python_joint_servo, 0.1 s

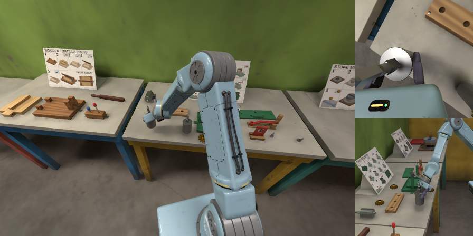R joints 3 38 23 114 28 -15 145, 627 164 117, 61 26 -75, 40 -92 1, 55. Torso joints 506. Base. Camera 20 166 695, 69 -16 -71, -22 -97 0
arm.servo_j([0.046, 0.664, 0.396, 1.997, 0.489, -0.260, 2.527])
arm.gripper.move(0.055)
torso.move(0.506)
base.move(0.000, 0.000, 0.000)

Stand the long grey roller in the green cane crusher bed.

arm.servo_j([0.127, 0.557, 0.434, 2.107, 0.494, -0.262, 2.549])
arm.gripper.move(0.046)
